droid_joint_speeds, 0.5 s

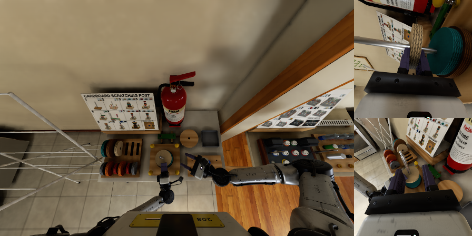R joints 33 51 -105 133 -56 -31 86, 233 -43 282, 42 86 -28, 90 -44 0, 42. L joints -19 14 -59 79 -110 -75 33, 209 84 93, 99 13 0, 0 0 -100, 17. Torso joints 537. Base. Head 0 69. Camera 216 0 912, 36 0 -93, 0 -100 0

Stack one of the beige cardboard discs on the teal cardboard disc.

[0.00, 0.00, 0.00, 0.00, 0.00, 0.00, 0.00, 0.55, 0.08, -0.10, -0.02, -0.33, -0.03, -0.07, 0.20, 0.88, 0.000, 0.000, 0.000, 0.000, 0.00, 0.00]
